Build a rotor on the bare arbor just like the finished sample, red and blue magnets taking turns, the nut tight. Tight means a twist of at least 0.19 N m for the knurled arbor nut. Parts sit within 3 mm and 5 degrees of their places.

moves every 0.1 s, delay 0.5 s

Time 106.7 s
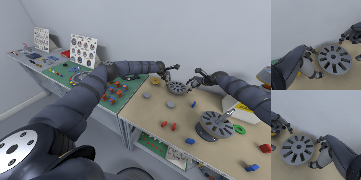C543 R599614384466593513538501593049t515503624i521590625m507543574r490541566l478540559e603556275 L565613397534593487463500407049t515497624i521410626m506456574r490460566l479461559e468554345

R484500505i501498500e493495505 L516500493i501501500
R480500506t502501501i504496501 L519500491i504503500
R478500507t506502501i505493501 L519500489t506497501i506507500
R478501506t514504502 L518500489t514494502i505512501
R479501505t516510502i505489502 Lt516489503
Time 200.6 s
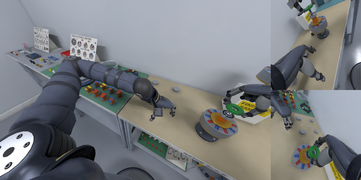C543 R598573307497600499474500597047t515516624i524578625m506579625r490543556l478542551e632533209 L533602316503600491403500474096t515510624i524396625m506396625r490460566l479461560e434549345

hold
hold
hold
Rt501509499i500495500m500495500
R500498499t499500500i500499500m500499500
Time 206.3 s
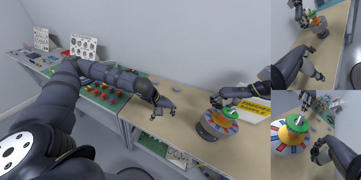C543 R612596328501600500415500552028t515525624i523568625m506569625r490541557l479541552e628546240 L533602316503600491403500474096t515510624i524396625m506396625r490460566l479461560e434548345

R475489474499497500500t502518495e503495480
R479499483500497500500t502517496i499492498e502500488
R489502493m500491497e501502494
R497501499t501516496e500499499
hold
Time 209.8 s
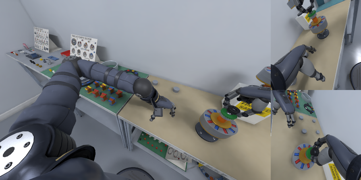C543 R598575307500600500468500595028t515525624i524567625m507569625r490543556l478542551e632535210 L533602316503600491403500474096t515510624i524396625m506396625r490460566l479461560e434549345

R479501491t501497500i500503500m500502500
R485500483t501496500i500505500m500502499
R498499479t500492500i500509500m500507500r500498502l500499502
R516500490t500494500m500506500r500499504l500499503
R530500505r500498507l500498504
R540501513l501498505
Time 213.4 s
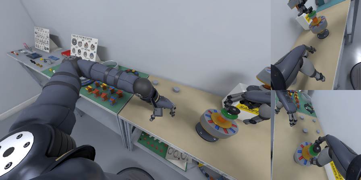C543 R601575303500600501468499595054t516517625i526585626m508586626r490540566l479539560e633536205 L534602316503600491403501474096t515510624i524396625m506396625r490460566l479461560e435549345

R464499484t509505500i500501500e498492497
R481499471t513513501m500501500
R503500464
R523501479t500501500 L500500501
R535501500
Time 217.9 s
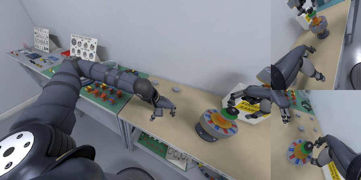C543 R605576311500600500469500595045t515517624i524578625m506576625r490540566l479539560e631534211 L533602316502600491403500474096t515510624i524396625m506396625r490460566l479461560e433549345

R514500470t503504500
R531501490t499500500
R538501506e500502497
R543502512m498493499
R532502519m497487499 L502500501
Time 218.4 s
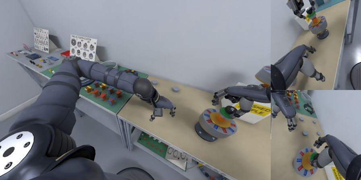C543 R589577309500600500469500595048t514513624i524577625m506577625r490540566l479539560e630531214 L533602316502600491403500474096t515510624i524396625m506396625r490460566l479461560e433549345

R509502531i498489499 L503500498
R485501529i499496500m500499500
R469500511i500499500m501501500
R462499495e498491502
R461499488i500501500m500501500e498491499
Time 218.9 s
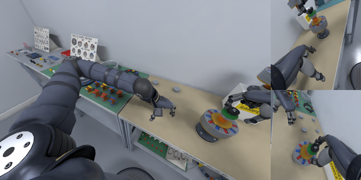C543 R603576304500600500469500595051t515517624i526586625m507581625r490540566l479539560e632535204 L534602316503600491403501474096t515510624i524396625m506396625r490460566l479461560e434549344

R469499483t514506502e499495495
R483497480t523512503
R505497487t511508500
R524498499t502501500 L499500501
R528500505t498499500
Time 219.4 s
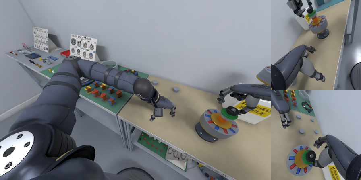C543 R597577312501600500469500595050t500512623i523577625m507577625r490540566l479539560e631531214 L533603316502600491403500474096t515510624i524396625m506396625r490460566l479461560e434549344

R515501503
R502500500t498499500 L500500500
hold
hold
hold
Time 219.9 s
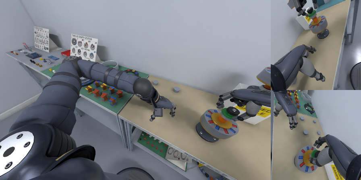C543 R595576306501600500469500595044t518518624i523577625m506577625r490540566l479539560e632532209 L534602316503600491403501474096t515510624i524396625m506396625r490460566l479461560e435549345

hold
R501500501
R500500501
R499500501
hold
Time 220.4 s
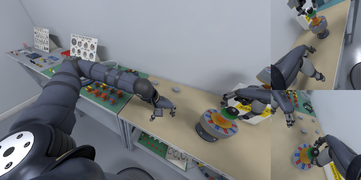C543 R598576307500600500469500595045t515517624i523577625m506577625r490540566l479539560e632533209 L534602316503600491403500474096t515510624i524396625m506396625r490460566l479461560e434549345

L500500500
Rt500504500i500496500m500496500
Rt500505500m500495500
Ri500495500m500495500
Rt500504500i500496500m500495500
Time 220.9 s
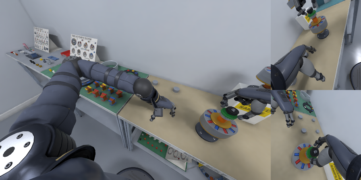C543 R598576307500600500469500595045t515517624i523577625m506577625r490540566l479539560e632533209 L534602316503600491403500474096t515510624i524396625m506396625r490460566l479461560e434549345

Rt500504500i500496500m500495500
Rt500504500i500496500m500495500
Rt500499500i500496500m500498500
Rt500501500i501500500
Rt501513497i500495499m500494498r500500499l500501498
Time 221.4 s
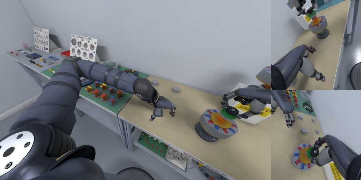C543 R598576307500600500469500595037t515521624i523573625m506573625r490540566l479539560e631533209 L533602316503600491403500474096t515510624i524396625m506396625r490460566l479461560e434549345

Rt502526493i499490498m500489496r500500497l501500497
Rt503532489i498486496m499485494
R500500500500504500500r500500497l501501497
R500499501500508500500t503531489i498485495m499483493r500500497l501501497
R501499501500513500500
R501499501500517500500i498486496r500500497l500500498
R501499501500519500500t506531489r500500497l500500498e497490502
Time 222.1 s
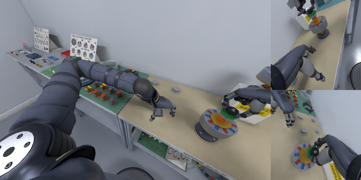C543 R598576307500600500469500595029t515524624i524568625m506569625r490540565l479539558e631533209 L533603316503600491403500474096t515510624i524396625m506396625r490460566l479461560e434549345

R502499501500519500500
R503499501500514499500t510532488i497488496m499482493r500501498l500501498
R503499500500510499500
R503499500501508500500t513532488r500501498
R503499500500507500500
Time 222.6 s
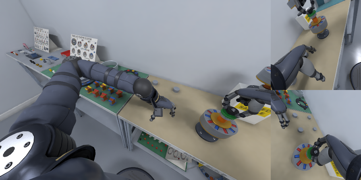C543 R598576307500600500487500599028t511525624i525566625m506569625r490540561l479540554e631531209 L534602316503600491403500474096t515510624i524396625m506396625r490460566l479461560e434549345

R501500500500498500500r499501499l500501499
hold
Rt513532488r499502499
hold
hold
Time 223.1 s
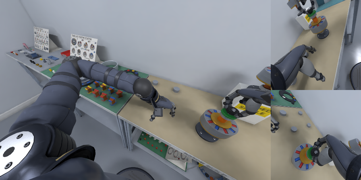C543 R598576307500600500509500600028t510525624i524566625m507569625r490541557l479541552e631529210 L534602316503600491403500474096t515510624i524396625m506396625r490460566l479461560e434549345

Rt508520495i498492498m499489496
R500499500t501503500i500499500m500498500r500499500
Rt500499500i500501500m500501500
R501497499t500498500i500503500m500502500
R502488497t501497500i500504500m500504500
R504478494500501501500t501493500i500506500m500506500r500500502l500499501
R512472484t502487500i500515500m500514499r500500504
R522470474500501502500t502481500i499522500m500520499r500499503l501498505
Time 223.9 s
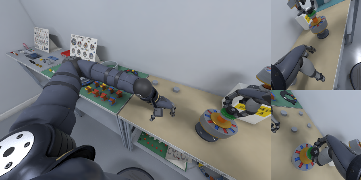C543 R597576307500600500506500600029t511524624i524567625m506570626r490543556l478542551e630529210 L533602316503600491403500474096t515510624i524396625m506396625r490460566l479461560e434549345

R531475465t502477500i499526500m500524499r500499506l501499503
R537483460499500502500t502479499i499518500m500522500l501499506
R541490458499500503500t501484498m500514500r500499504
R542495459i500506499r500500502l500499504
R541498461500500502500r500500502l500500502
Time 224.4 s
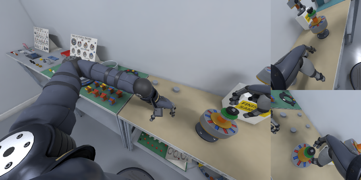C543 R600568304499600500508500600045t512517624i525575625m507578626r490542558l478541552e630529205 L533602316503600491403500474096t515510624i524396625m506396625r490460566l479461560e434549345

R539501464499499502500r500500502l500500501
R532503471499499502500
R522503481
R511501491499500501500
R503500498
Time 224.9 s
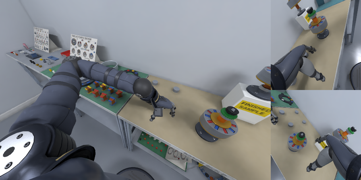C543 R620559283495600501508500600096t515488623i524603625m507606625r490540564l479539558e629541185 L533602316503600491403500474096t515510624i524396625m506396625r490460566l479461560e434549345

hold
hold
hold
hold
R499499500
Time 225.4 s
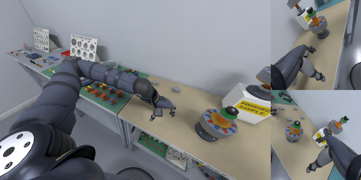C543 R634560269491600500507500600096t514487623i524604625m507606625r490540566l478539559e626549176 L533602316503600491403500474096t515510624i524396625m506396625r490460566l479461560e433549345

R498499500
hold
hold
hold
hold
hold
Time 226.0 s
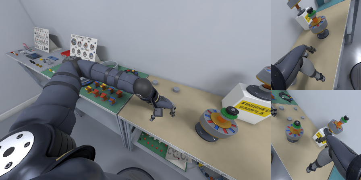C543 R634560269491600500507501600096t514487623i524604625m507606625r490540566l478539559e626549177 L533602316503600491403500474096t515510624i524396625m506396625r490460566l479461560e434549345

hold
hold
hold
hold
hold
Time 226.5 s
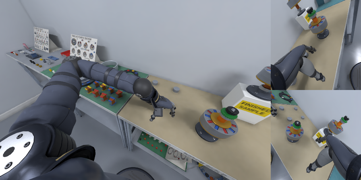C543 R634560269491600500507501600096t514487623i524604625m507606625r490540566l478539559e626549177 L533602316503600491403500474096t515510624i524396625m506396625r490460566l479461560e434549345

hold
hold
hold
hold
hold
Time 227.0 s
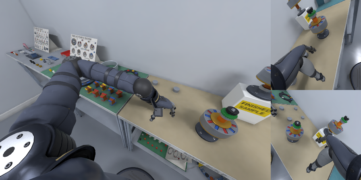C543 R634560269491600500507501600096t514487623i524604625m507606625r490540566l478539559e626549177 L533602316503600491403500474096t515510624i524396625m506396625r490460566l479461560e434549345

done
